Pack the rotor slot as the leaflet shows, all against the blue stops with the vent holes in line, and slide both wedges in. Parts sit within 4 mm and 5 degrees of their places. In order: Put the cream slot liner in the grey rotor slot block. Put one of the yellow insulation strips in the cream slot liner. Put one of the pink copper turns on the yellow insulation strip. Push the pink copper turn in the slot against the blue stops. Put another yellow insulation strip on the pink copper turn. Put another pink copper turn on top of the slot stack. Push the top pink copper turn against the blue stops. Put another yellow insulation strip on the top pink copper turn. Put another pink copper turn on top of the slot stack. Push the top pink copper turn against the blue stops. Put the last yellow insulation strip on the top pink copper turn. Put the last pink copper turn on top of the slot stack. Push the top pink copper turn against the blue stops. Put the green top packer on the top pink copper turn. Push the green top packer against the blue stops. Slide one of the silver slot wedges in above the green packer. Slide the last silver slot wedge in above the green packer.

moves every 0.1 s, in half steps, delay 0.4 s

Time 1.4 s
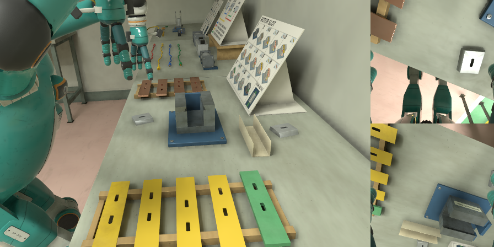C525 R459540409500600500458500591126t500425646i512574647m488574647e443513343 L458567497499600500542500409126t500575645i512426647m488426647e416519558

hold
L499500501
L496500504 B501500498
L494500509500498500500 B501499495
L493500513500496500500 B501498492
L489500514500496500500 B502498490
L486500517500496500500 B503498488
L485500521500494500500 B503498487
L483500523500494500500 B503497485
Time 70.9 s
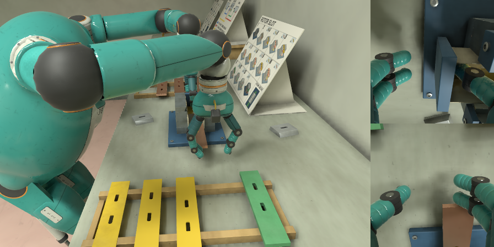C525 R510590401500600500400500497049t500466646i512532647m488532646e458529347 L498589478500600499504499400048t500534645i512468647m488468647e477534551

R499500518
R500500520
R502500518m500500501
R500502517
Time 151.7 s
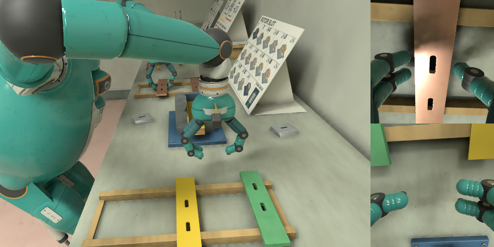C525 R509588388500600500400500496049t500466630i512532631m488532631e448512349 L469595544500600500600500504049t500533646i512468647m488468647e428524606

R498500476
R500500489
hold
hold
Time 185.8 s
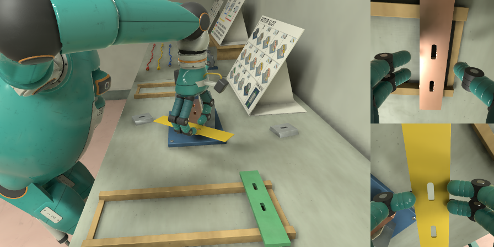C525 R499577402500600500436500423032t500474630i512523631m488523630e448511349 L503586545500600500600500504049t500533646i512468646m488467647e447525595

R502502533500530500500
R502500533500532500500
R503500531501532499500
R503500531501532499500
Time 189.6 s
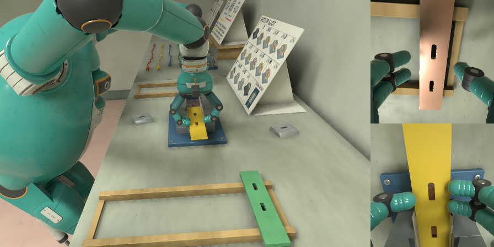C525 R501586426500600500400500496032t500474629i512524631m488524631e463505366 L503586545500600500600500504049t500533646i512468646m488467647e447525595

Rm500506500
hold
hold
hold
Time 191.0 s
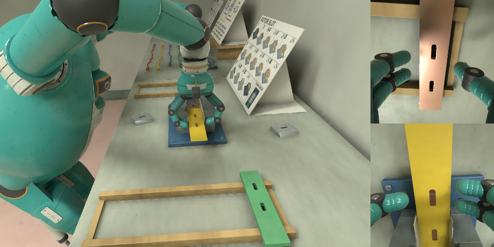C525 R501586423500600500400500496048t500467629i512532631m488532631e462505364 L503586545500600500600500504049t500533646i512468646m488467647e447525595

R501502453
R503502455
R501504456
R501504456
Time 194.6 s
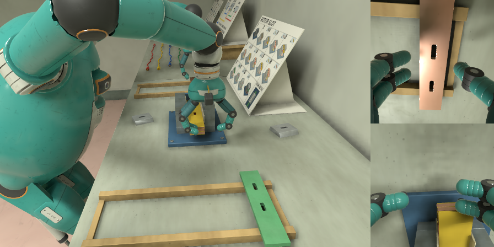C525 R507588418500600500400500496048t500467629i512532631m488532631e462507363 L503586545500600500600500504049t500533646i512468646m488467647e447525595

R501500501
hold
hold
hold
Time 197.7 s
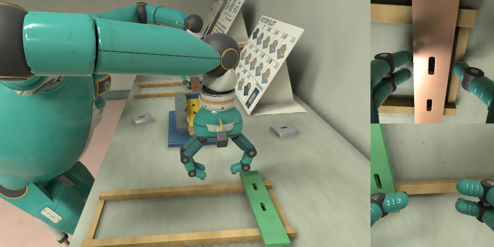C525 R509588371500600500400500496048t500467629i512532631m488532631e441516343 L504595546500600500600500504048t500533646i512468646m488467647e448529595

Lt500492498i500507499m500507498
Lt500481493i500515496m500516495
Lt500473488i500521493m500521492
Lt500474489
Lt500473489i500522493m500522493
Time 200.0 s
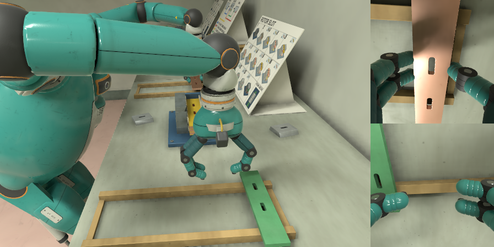C525 R509588371500600500400500496048t500467629i512532631m488532631e441516343 L504590546500600500600500504034t500525644i512474646m488474646e448527595

L499494499500502500500
L499490496500506500500
L499482493500510500500
L497474492500514500500
L497468489500518500500
L496464487500520500500
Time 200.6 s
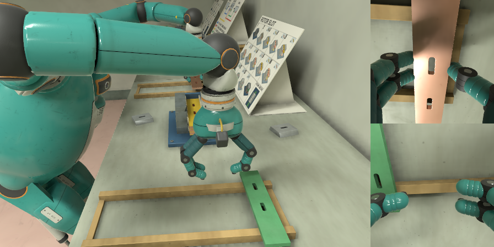C525 R509588371500600500400500496048t500467629i512532631m488532631e441516343 L504590546500600500600500503034t500525644i512474646m488474646e448527595

L494464486500522500500
L496464484499522499500e504482493
L496464484500522500500e504480493
L496466484500522500500e504486490
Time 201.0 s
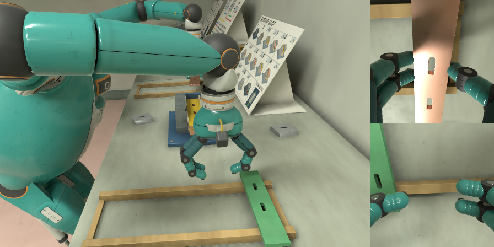C525 R509588371500600500400500496048t500467629i512532631m488532631e441516343 L503585544500600500600500493034t500525644i512474646m488474646e448525594

L497468483500522500500e506486491
L496476482499522501500
L496482476499524501500
L494482472500526500500
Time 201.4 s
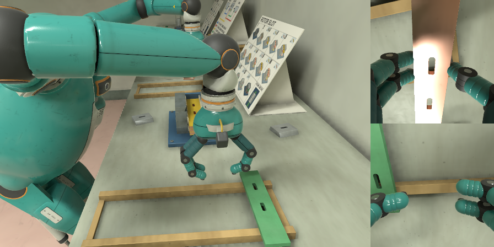C525 R509588371500600500400500496048t500467629i512532631m488532631e441517343 L502578541500600500597500477034t500525644i512474646m488474647e449522593

L493484470500526500500
L493486468500528500500
L494490466500528500500
L494494463500528500500
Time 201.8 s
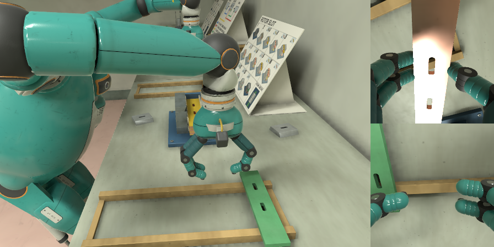C525 R509588371500600500400500496048t500467629i512532631m488532631e441516343 L501573536500600500592500460034t500525644i512474646m488474647e450520591

L493496462499528501500
L493498462497528500500
L493498462499528499500
L494498460500530500500
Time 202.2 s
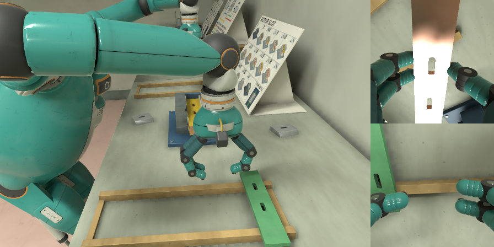C525 R509588371500600500400500496048t500467629i512532631m488532631e441516343 L500570529500600500582500442034t500525644i512474646m488474647e454519588

L494496460500530500500
L494496460500528500500
L494496460500528500500
L493496462500528500500
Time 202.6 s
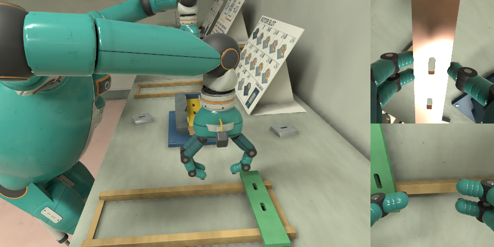C525 R509588371500600500400500496048t500467629i512532631m488532631e441516343 L498570521500600500568500426034t500525644i512474646m488474647e458520584

L493496462500530500500
L491496460499530501500e517494472
L493496462499528501500
L493496462500528500500
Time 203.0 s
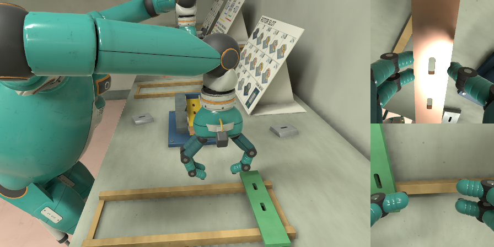C525 R509588371500600500400500496048t500467629i512532631m488532631e441516343 L497570512500600500550500413034t500525644i512474646m488474647e462521578

L494496460500528500500
L494496460500528500500
L494498460500528500500
L497500460500528500500
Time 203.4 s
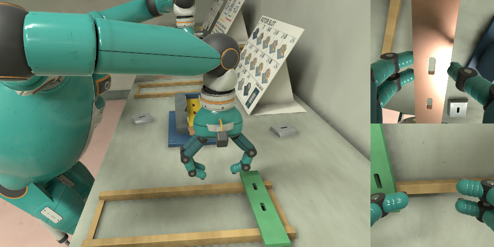C525 R509588371500600500400500496048t500467629i512532631m488532631e441516343 L496570504500600500529500404034t500525644i512474646m488474647e466520573

L498498462500528500500
L498498462500528500500
L498498459500528500500
L500498458500528500500
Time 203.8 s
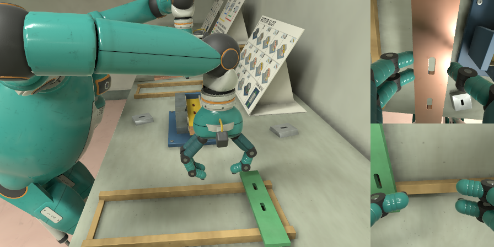C525 R509588371500600500400500496048t500467629i512532631m488532631e441516343 L494570496500600500508500400034t500525644i512474646m488474647e470521566

L500498458500530500500t500474490m500523492
L501498456500530500500
L501498456500530500500
L503498455500530500500
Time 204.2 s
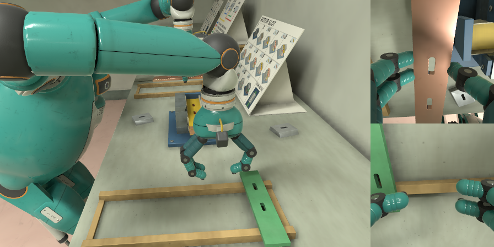C525 R509588371500600500400500496048t500467629i512532631m488532631e441516343 L494571487500600501487501401034t500525644i512474646m488474647e473521558

L503498455499530501500
L503498455500530500500
L504498456500528500500
L504498456500528500500
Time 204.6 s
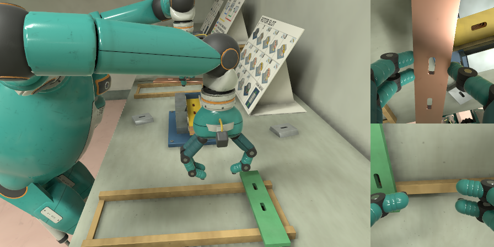C525 R509588371500600500400500496048t500467629i512532631m488532631e441516343 L494571478500600501465501406034t500525645i512474646m488474646e476522549

L505500458500530500500
L505500458500530500500
L504500456500528500500
L505498455500528500500
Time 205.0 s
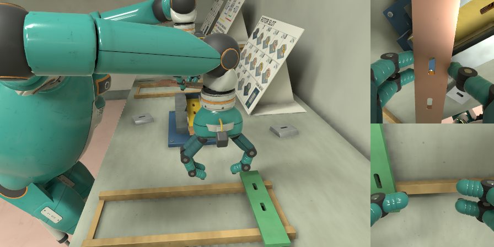C525 R509588371500600500400500496048t500467629i512532631m488532631e441516343 L495571468500600501445501416034t500525645i512474646m488474647e478522540

L505496455500528500500
L504496456500528500500
L504498456500528500500
L507500456500530500500
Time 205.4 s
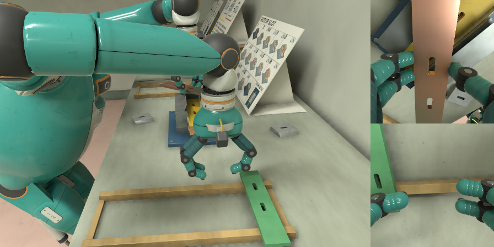C525 R509588371500600500400500496048t500467629i512532631m488532631e441516343 L496571458500600501428500431034t500525645i512474646m488474646e478523530

L505500455500530500500
L505498455501528499500
L504498456501528499500
L504498456501528501500
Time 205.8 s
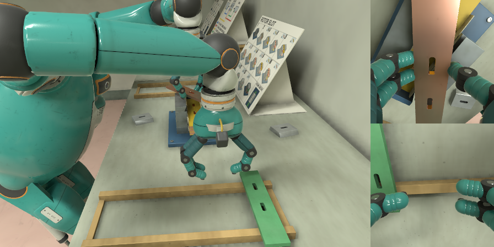C525 R509588371500600500400500496048t500467629i512532631m488532631e441516343 L498572448499600502413500450034t500525645i512474646m488474646e477523517

L504498456501530501500
L503498455500528500500
L504498459500526500500
L503498466500522500500
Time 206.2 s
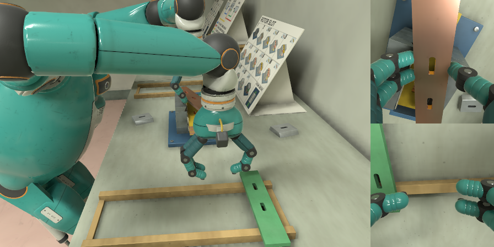C525 R509588371500600500400500496048t500467629i512532631m488532631e441516343 L499572438500600503405501470034t500525645i512474646m488474646e474523505

L501498476500516500500
L500496486499510499500
hold
hold
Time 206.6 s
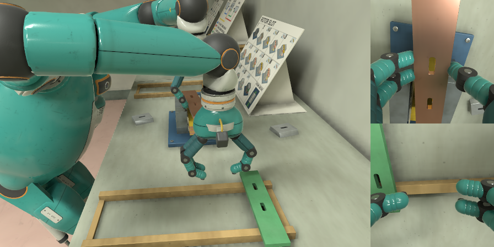C525 R509588371500600500400500496048t500467629i512532631m488532631e441516343 L500572430499600503401499488034t500525645i512474646m488474646e470523496

hold
L500500500
L500502500503500500500
L500504500
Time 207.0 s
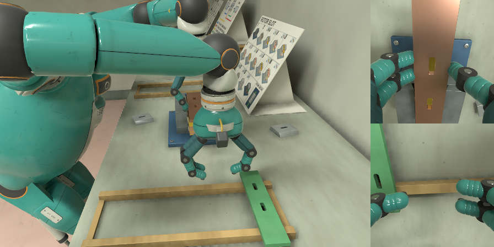C525 R509588371500600500400500496048t500467629i512532631m488532631e441516343 L500572426500600503400500497034t500525645i512474646m488474646e467523491

L500506500
L500512500
L500514500
L500514500
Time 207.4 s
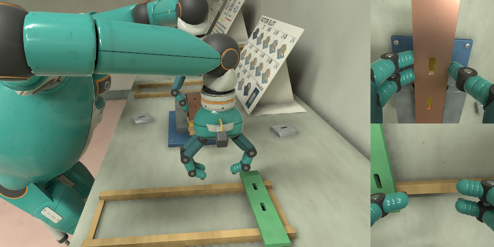C525 R509588371500600500400500496048t500467629i512532631m488532631e441516343 L500573426500600504400500496034t500525645i512474646m488474646e467524491

L499512501
L499512501
L500510500
L501510499
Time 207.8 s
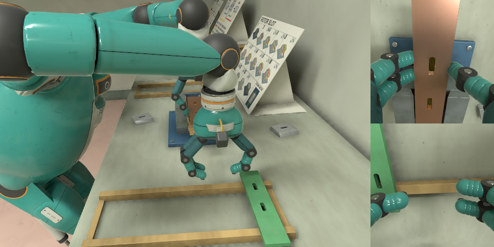C525 R509588371500600500400500496048t500467629i512532631m488532631e441516343 L500576426500600504400500496034t500525645i512474646m488474646e467525491

L500510500
L501508501
L501508501
L497506500
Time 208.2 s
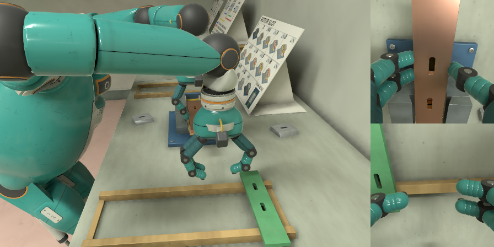C525 R509588371500600500400500496048t500467629i512532631m488532631e441516343 L500579426500600504400500497034t500525645i512474646m488474646e468527491

L497506500
L499504501
hold
hold
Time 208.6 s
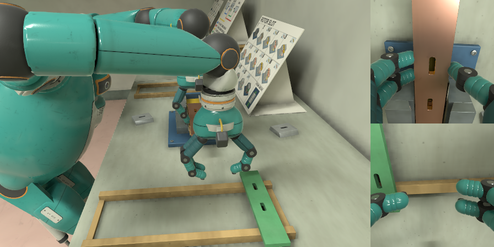C525 R509588371500600500400500496048t500467629i512532631m488532631e441516343 L500582426500600504400500496034t500525645i512474646m488474646e468528491

hold
L500500500t500486496i500511498m500512497
Lt500499500i500501500m500501500
Lt500501500i500499500m500499500
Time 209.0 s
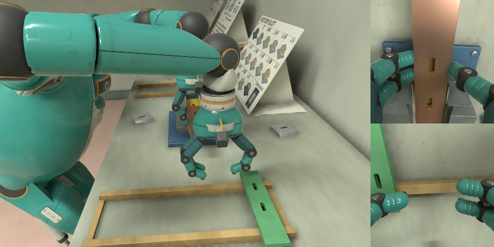C525 R509588371500600500400500496048t500467629i512532631m488532631e441516343 L500583426500600504400500496034t500525645i512474646m488474646e469529492

Lt500502500i500498500m500497500
Lt500503500i500496500m500496500
Lt500505500i500495500m500495500
Lt500505500
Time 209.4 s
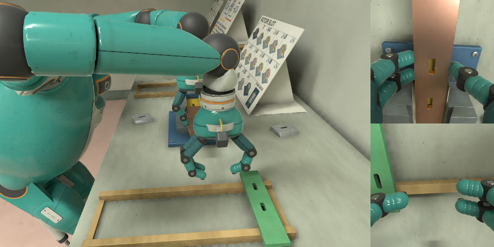C525 R509588371500600500400500496048t500467629i512532631m488532631e441516343 L500583427500600504400500496037t500527646i512473647m488473647e469529492

hold
hold
hold
hold
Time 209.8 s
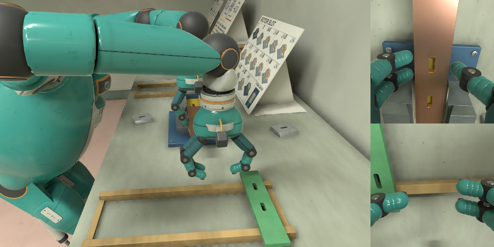C525 R509588371500600500400500496048t500467629i512532631m488532631e441516343 L500583426500600504400500496045t500531645i512469647m488469647e468529492

hold
L499492499
L499482499
L499472501497500500500
L501466504497498500500
L501460507497496500500
L500460508497492500500t500504500i500496500m500496500
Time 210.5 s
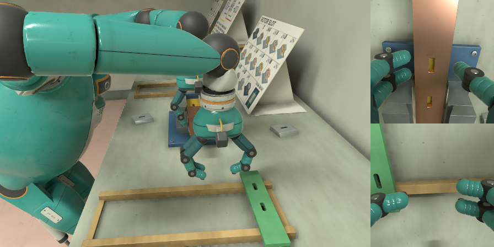C525 R509588371500600500400500496048t500467629i512532631m488532631e441516343 L500582426500600504400500496049t500533645i512468647m488468647e468528491

L497468511497486500500t500512500i500488500m500488500
L496478516497482500500
L494486523497476500500
L492494528500470500500
